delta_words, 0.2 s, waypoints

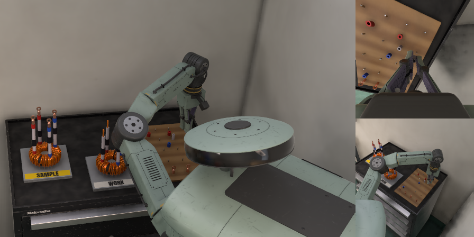R 154 1185 1704, 0 100 0, 81 0 59, 6. Base. Camera 1244, 6 56 83, 99 -10 0

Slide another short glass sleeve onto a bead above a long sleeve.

R left 29 up 33 near 28 tipaway 0 close 6 B500500500
